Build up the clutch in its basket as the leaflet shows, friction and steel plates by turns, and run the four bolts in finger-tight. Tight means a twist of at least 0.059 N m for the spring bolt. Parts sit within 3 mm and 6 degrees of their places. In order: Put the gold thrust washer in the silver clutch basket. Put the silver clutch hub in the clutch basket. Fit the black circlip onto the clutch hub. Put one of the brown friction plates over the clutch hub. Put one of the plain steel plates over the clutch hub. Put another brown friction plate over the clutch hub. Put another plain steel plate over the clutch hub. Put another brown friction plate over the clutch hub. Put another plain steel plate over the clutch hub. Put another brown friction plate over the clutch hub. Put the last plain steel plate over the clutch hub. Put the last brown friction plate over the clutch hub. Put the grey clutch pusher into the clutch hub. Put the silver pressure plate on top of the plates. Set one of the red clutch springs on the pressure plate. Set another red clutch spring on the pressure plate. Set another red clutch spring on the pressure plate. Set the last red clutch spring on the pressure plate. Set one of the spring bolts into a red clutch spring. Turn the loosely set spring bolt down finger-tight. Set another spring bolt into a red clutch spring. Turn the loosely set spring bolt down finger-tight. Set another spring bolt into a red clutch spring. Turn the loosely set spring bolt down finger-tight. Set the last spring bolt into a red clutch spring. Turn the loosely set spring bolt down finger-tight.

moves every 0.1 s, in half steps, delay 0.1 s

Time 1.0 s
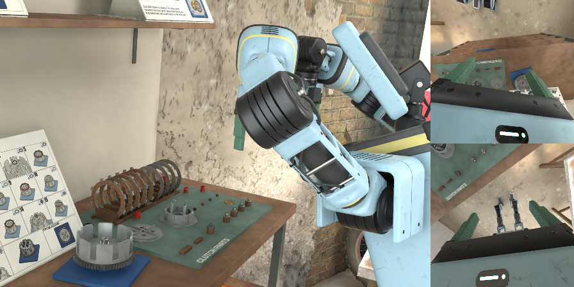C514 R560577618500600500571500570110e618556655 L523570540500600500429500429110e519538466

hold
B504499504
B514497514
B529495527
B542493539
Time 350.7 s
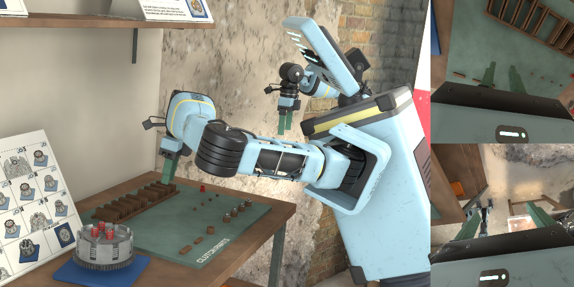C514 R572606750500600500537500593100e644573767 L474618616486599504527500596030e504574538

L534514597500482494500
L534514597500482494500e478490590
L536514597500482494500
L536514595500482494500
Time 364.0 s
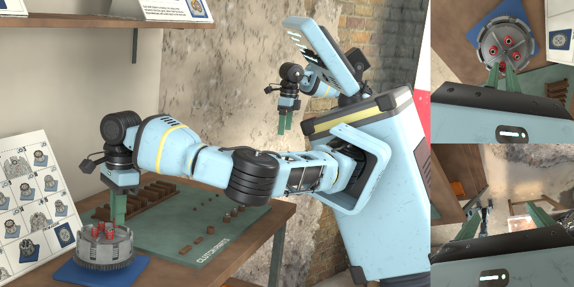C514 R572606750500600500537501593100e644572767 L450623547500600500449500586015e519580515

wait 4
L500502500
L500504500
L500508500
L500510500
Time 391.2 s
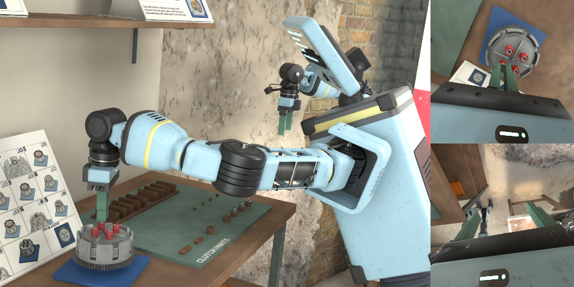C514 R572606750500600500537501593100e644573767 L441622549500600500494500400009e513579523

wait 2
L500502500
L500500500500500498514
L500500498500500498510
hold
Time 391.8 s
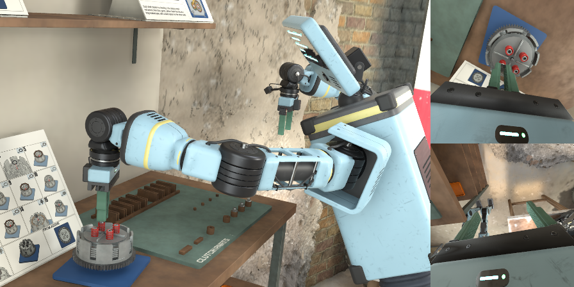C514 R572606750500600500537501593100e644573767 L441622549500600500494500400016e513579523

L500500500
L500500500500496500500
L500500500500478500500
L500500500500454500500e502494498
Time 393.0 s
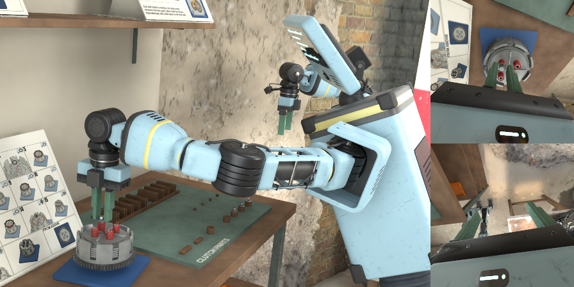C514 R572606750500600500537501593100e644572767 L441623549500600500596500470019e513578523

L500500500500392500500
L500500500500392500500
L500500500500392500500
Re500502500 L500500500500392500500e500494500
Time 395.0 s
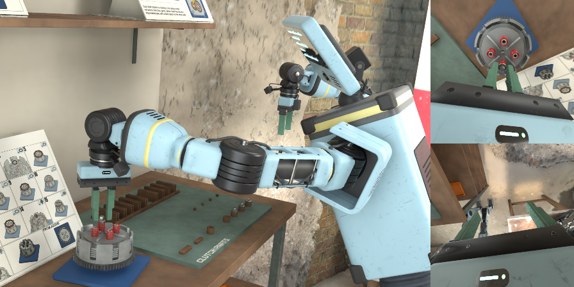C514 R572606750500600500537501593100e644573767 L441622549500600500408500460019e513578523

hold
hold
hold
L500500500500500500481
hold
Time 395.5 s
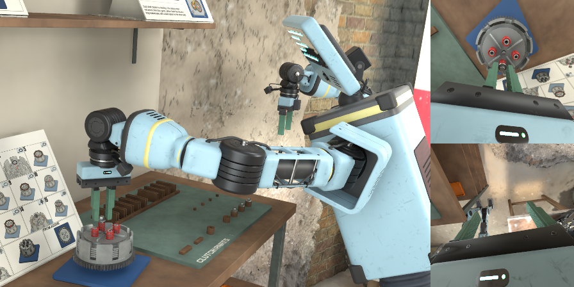C514 R572606750500600500537501593100e644573767 L441622549500600500411500455019e513578523

hold
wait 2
L500502500
L500502500500512500500
L500502500500534500500
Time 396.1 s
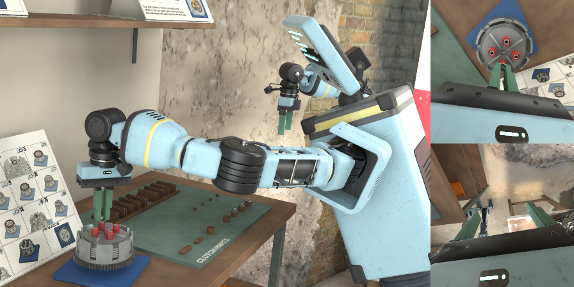C514 R572606750500600500537501593100e644573767 L441622549500600500411500455009e513578523

L500502500500562498500
L500502500500586500500
L502502500500602500500
L502502500500606500500
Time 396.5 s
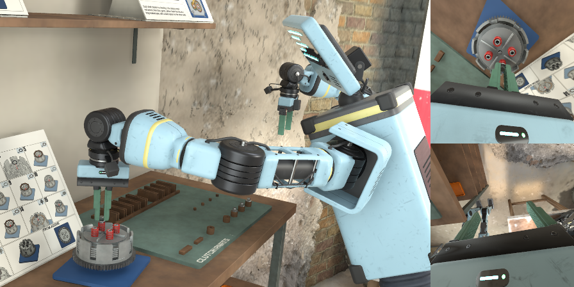C514 R572606750500600500537501593100e644573767 L441622549500600500401500487009e512578523

L500502500500608500500e500496498
L500502500500608500500
L502502500500608500500
L502502500500608500500
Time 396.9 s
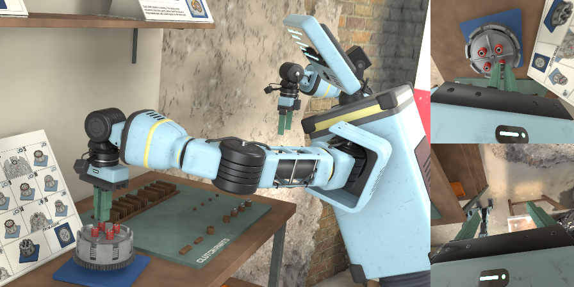C514 R572606750500600500537501593100e644572767 L441622549499600500428500569009e513578523

L502502500500606500500
L502502500500608500500
Re500502500 L500502500500608500500e500496500
L500502498500608498500
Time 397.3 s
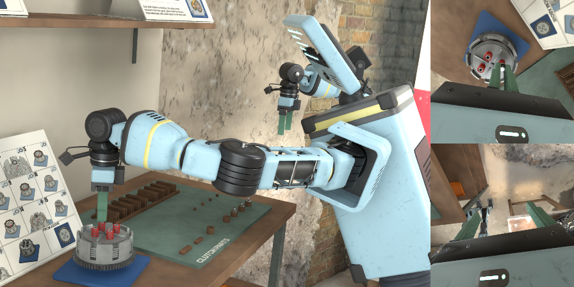C514 R572606750500600499537501593100e644572767 L441622549499600500500500600009e513579523

L502500498500608500500
L502500498500608500500
L500500498500608500500
L500502500498608500500
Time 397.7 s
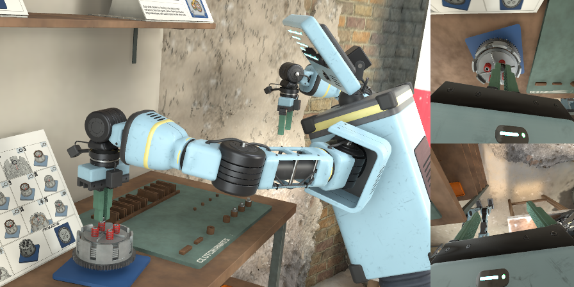C514 R572606750500600499537501593100e644573767 L441622549499600501572500569009e513578523

L500502500498608500500e500496500
L500500498500608500500
L500500498500608500500
L500500498500608500500
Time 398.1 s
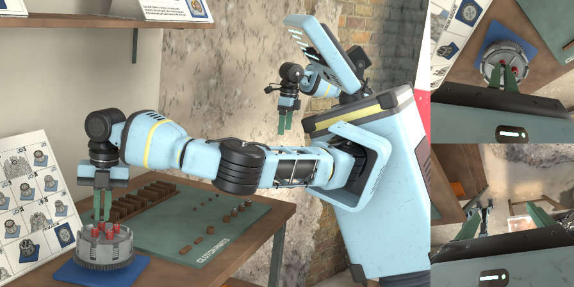C514 R572606750500600500537501593100e644572767 L441622549500600501600500496009e513578523

L500500498500608500500
L500500500500608500500
Re500502500 L500500500500606500500e500496500
L500500500500606500500
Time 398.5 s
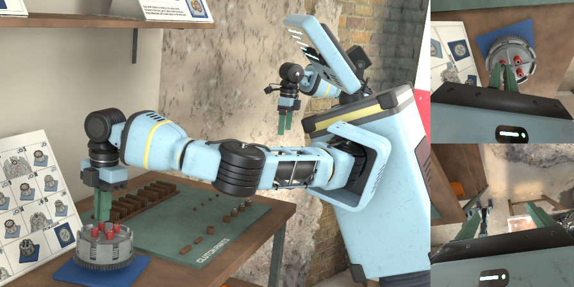C514 R572606750500600499537501593100e644572767 L441622549500600501566500425009e513579523

L500500500500596500500
L500500500500574500500
L500500500500546500500
L500500500500522500500
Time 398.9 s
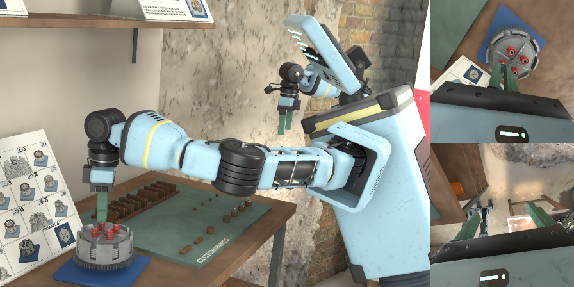C514 R572606750500600500537501593100e644573767 L441622549500600500503500400009e512579523

hold
hold
L500500500500498500514
L500500500500500500510
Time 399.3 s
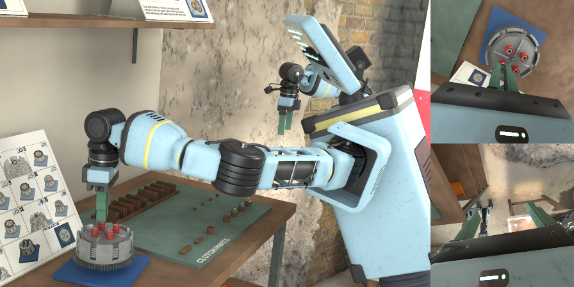C514 R572606750500600500537501593100e644573767 L441622549500600500494500400009e512579523

L500500500500500500500
hold
L500500500500496500500
L500500500500478500500
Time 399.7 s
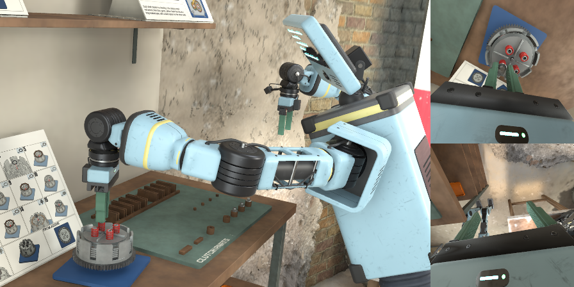C514 R572606750500600500537501593100e644573767 L441622549500600500494500400019e512579523

L500500500500454500500
L500500500500426500500
L500500500500404500500e500494498
L500500500500394500500
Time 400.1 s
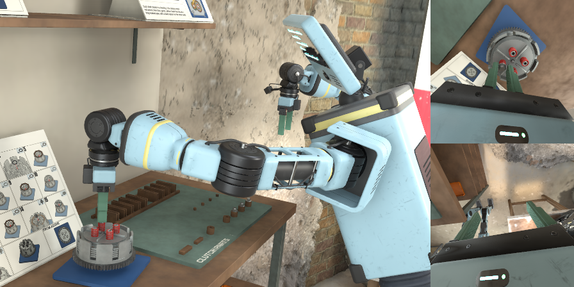C514 R572606750500600500537501593100e644573767 L441622549500600500527500404019e512579523

L500500500500392500500
L502500500500392500500
L500500500500392500500
L500500500500392500500
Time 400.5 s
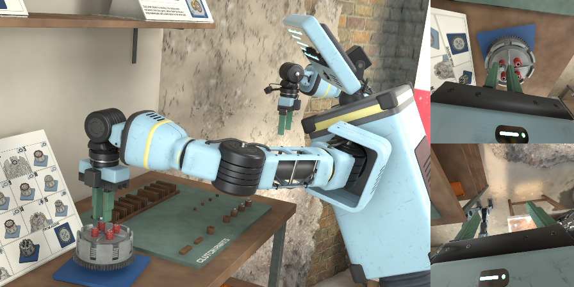C514 R572606750500600500537501593100e644573767 L441622549500600500588500452019e513579523

L500500500500392500500e500496498
L500500500500392500500
L500500500500392500500
L500500500500392500500
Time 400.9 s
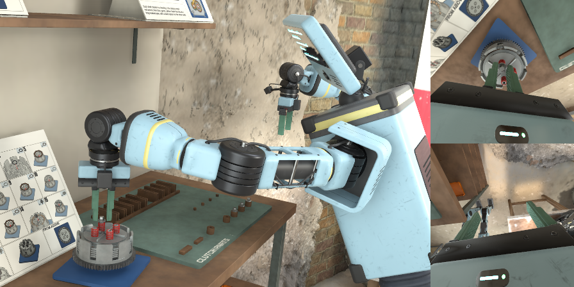C514 R572606750500600500537501593100e644573767 L441622549500600500595500530019e513578523

L500500500500392500500
L500500500500394500500e500496498
L500502500500394500500
L500500500500392500500
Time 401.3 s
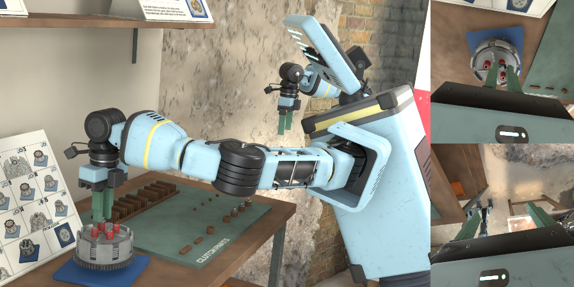C514 R572606750500600500537501593100e644573767 L441623549500600500544500590019e513578523

L500500500500392500500
L500500500500392500500
Re500502500 L500500500500392500500e500494500
L500500500500392500500
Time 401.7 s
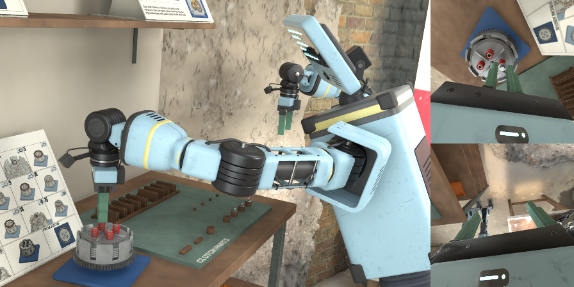C514 R572606750500600500537501593100e644573767 L441623549500600500466500594019e513579523

L500498500500392500500
L500500500500392500500
L500500500500392500500
L500500500500394500500
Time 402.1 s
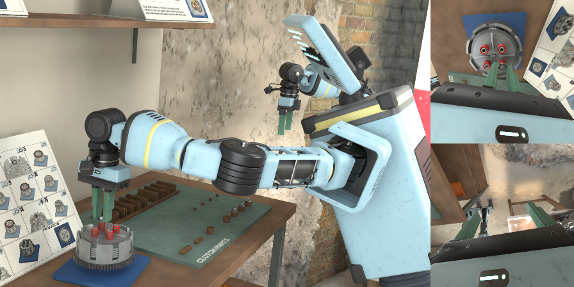C514 R572606750500600500537501593100e644573767 L441622549500600500409500540019e513578523

L500500500500396498500e498494500
L500500500500414500500
L500500500500438500500
L500502500500466500500
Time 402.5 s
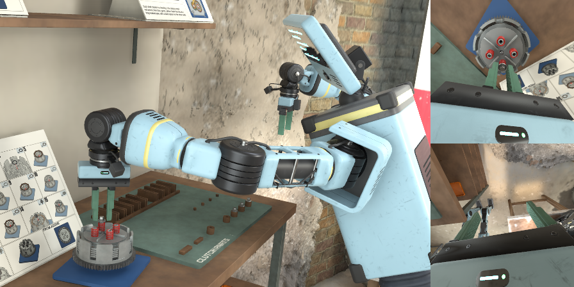C514 R572606750500600500537501593100e644573767 L441622549500600500405500469019e513578523

L500500500
hold
hold
L500500500500500500481
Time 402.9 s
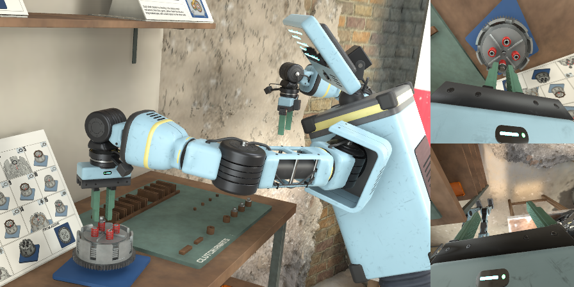C514 R572606750500600500537501593100e644573767 L441622549500600500411500455019e513578523

hold
hold
hold
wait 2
L500502500500512500500
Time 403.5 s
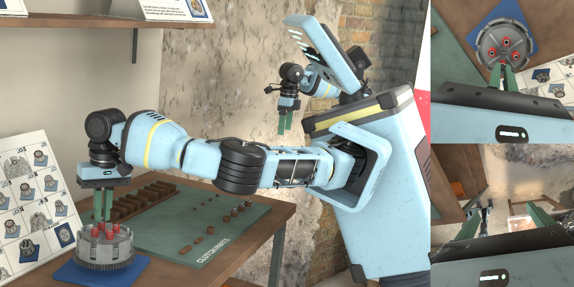C514 R572606750500600500537501593100e644573767 L441622549500600500411500455009e513578523

L500502500500534500500
L500502500500562500500
L500502500500588500500
L500502500500602500500
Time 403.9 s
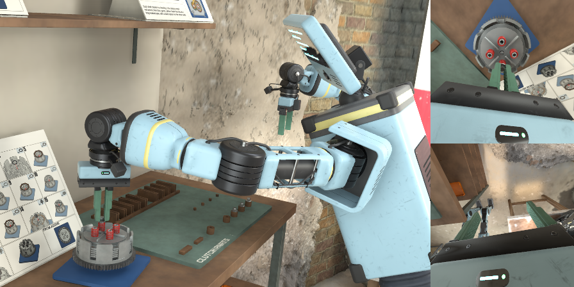C514 R572606750500600500537501593100e644573767 L441622549500600500402500479009e513578523

Re500500498 L502502500500606500500e500496500
L502502500500606500500
L502502500500608500500
L502502500500608498500
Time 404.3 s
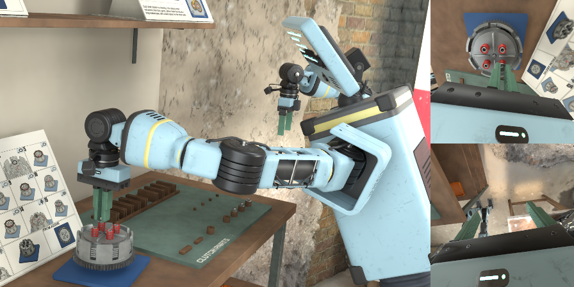C514 R572606750500600499537501593100e644573767 L441623549499600500415500553009e513578523

L502502500500608498500
L502502500500608500500
L502502500500608500500e502496498
L502502498500608500500
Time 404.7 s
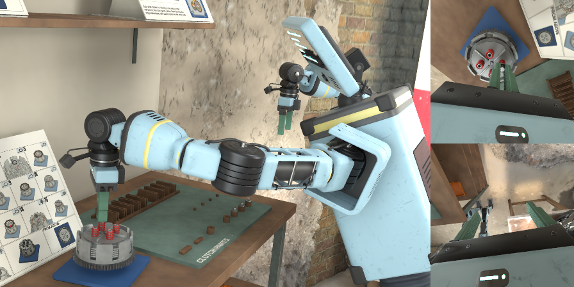C514 R572606750500600500537501593100e644573767 L441623549499600500480500598009e513579523

L502502498500608500500
L502502498500608500500
L500502498500608500500
L500502498500608500500
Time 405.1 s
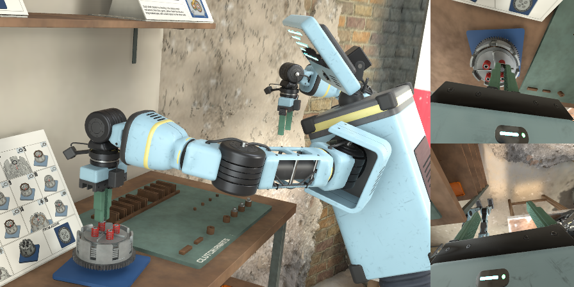C514 R572606750500600499537501593100e644572767 L441623549499600500548500588009e513578523

Re500502500 L502502498498606500500e500496500
L502502498498606500500
L500502498500608500500
L500502498500608498500
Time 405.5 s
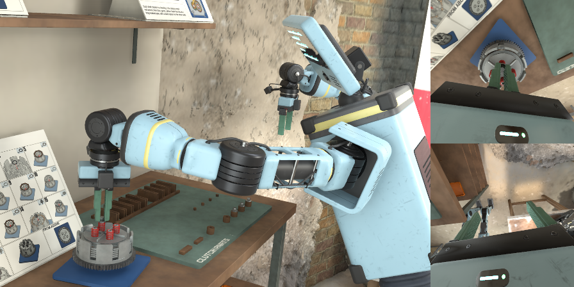C514 R572606750500600499537501593100e644572767 L441623549499600500599501516009e513578523

L500502498500608500500
L500502498500608500500
L500502498500608500500e500496498
L500502498498608500500
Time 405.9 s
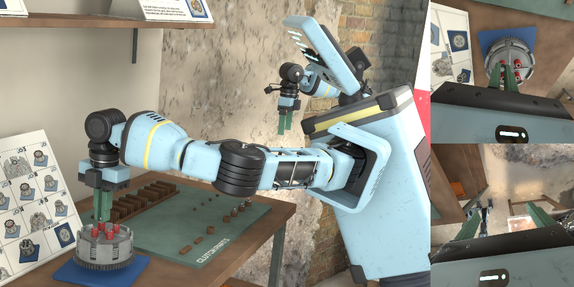C514 R572606750500600499537501593100e644572767 L441623549500600501580500440009e513579523

L500500498500606500500
L500500498500596500500
L500500500500574500500
L500500500498548500500
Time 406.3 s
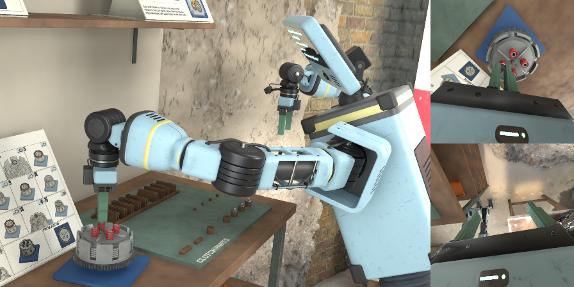C514 R572606750500600499537501593100e644572767 L441623549500600501523501403009e513579523

L500500500500522500500
hold
hold
L500500500500500500515
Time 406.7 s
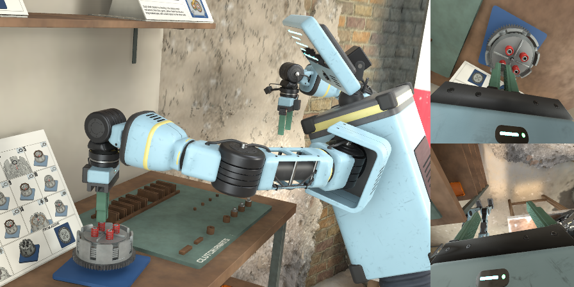C514 R572606750500600500537501593100e644572767 L441623549500600500494500400009e513579523

L500500500500500500510
hold
hold
L500500500500496500500
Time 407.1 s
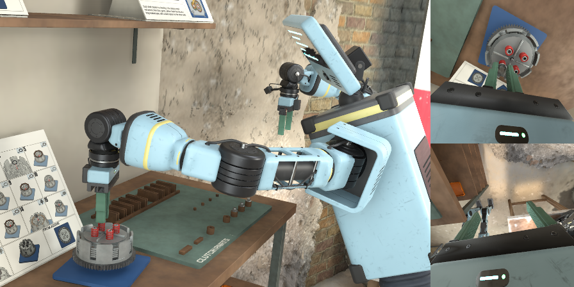C514 R572606750500600500537501593100e644572767 L441623549500600500494500400019e513579523

L500500500500478500500
L500500500500454500500
Re500502500 L500500500500424500500e500494500
L500500500500404500500
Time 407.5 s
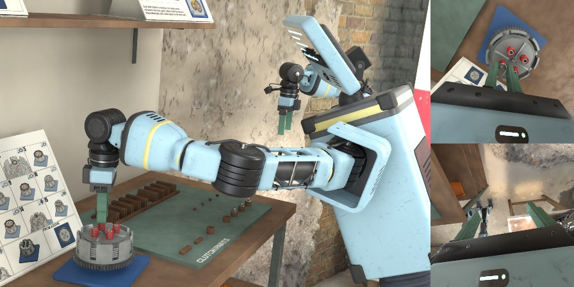C514 R572606750500600500537501593100e644572767 L441623549500600500511500401019e513579523

L500500500500394500500
L500500500500392500500
L500500500500392500500
L500500500500392500500
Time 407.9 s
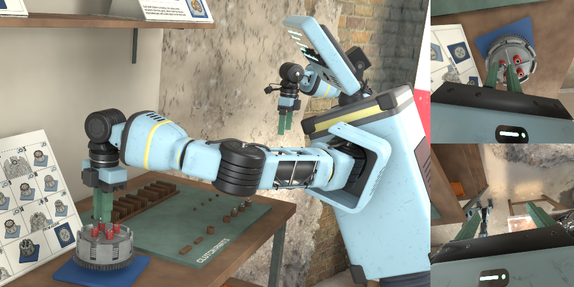C514 R572606750500600500537501593100e644572767 L441623549500600500569500428019e513579523

Re500502500 L500500500500394500500e500494500
L500500500500394500500
L500500500500392500500
L500500500500392500500
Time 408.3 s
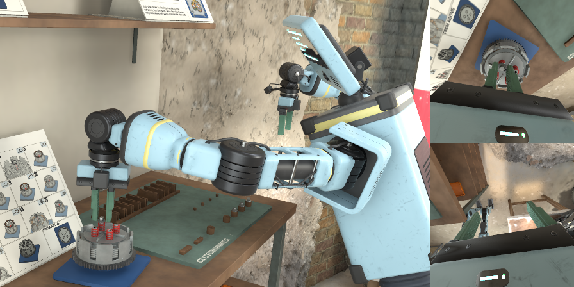C514 R572606750500600500537500593100e644572767 L441623549500600500600500510019e513578523

L500500500500392500500
L500500500500392500500
L500500500500392500500e500496498
L500500500500394500500
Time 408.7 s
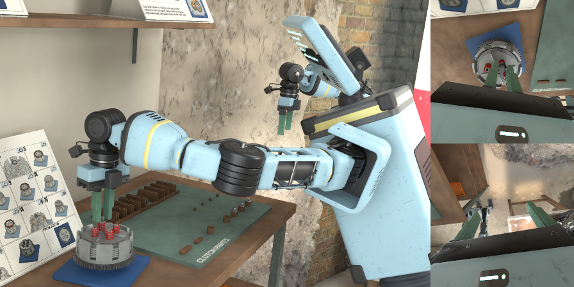C514 R572606750500600500537501593100e644572767 L441623549500600500561500579019e513579523

L500500500500394500500
L500502500500392500500
L500500500500392500500
L500500500500392500500e500496498
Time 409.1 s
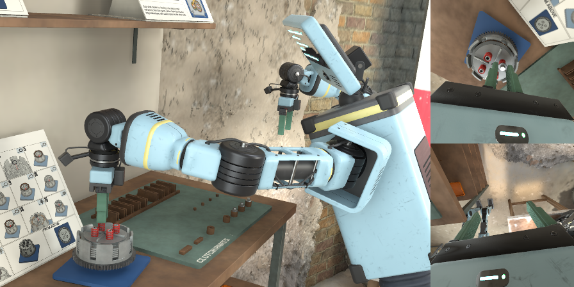C514 R572606750500600500537501593100e644572767 L441623549500600500486500599019e513579523

L500500500500392500500
L500500500500392500500
L500500500500392500500
L500500500500392500500
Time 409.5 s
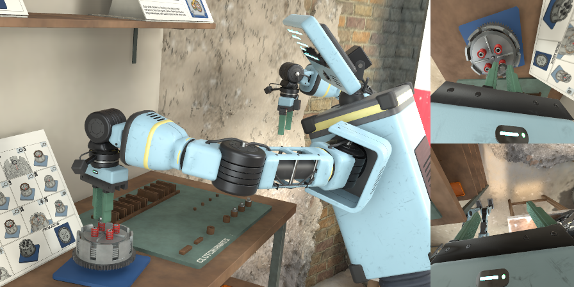C514 R572606750500600500537501593100e644572767 L441623549500600500419500558019e513578523

Re500502500 L500500500500394500500e500494502
L500500500500396500500
L500498500500414500500
L500500500500438498500
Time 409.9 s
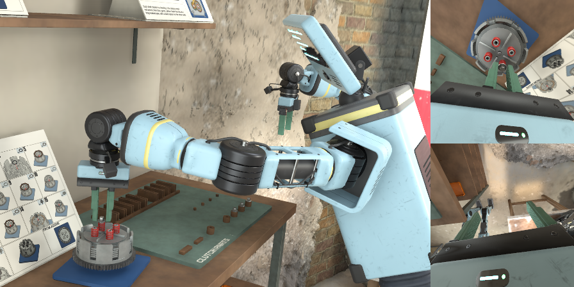C514 R572606750500600500537501593100e644572767 L441623549499600500401499483019e513578523

L500500500500468498500
L500502500500490500500
hold
L500500500
